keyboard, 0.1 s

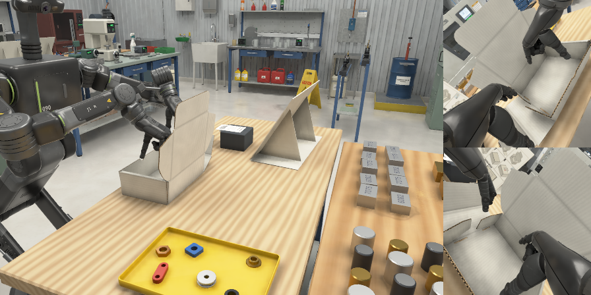R -195 432 1041, 0 100 0, 100 0 -5, 71, tips 15 -12 123, 15 106 124, 6 43 75, -10 40 66, -21 38 60. L -162 416 1216, 0 100 0, -67 0 74, 96, tips 16 9 124, 21 -104 125, 4 -106 125, -13 -106 122, -28 -103 103. Base. Camera 538, 0 36 93, 100 -1 0

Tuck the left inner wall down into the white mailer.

R> a1 f16 s4 q1 L> f1 x10 thumb 0 -1 0 ring 0 1 0
